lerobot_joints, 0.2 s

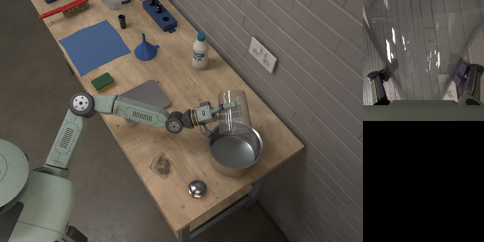R joints 3 113 97 93 36 -33 144, 632 -632 1149, 24 -91 35, 42 -23 -88, 111. Torso joints 539. Camera -87 -581 2198, 51 11 -86, 21 -98 -1
{"j1.pos": 2.6, "j2.pos": 113.2, "j3.pos": 96.8, "j4.pos": 92.9, "j5.pos": 35.6, "j6.pos": -32.7, "j7.pos": 143.6, "grip.pos": 92, "t1.pos": 539.3}

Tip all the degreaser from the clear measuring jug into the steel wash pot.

{"j1.pos": 2.1, "j2.pos": 110.4, "j3.pos": 95.4, "j4.pos": 92.7, "j5.pos": 32.7, "j6.pos": -33.7, "j7.pos": 140.7, "grip.pos": 81, "t1.pos": 539.4}
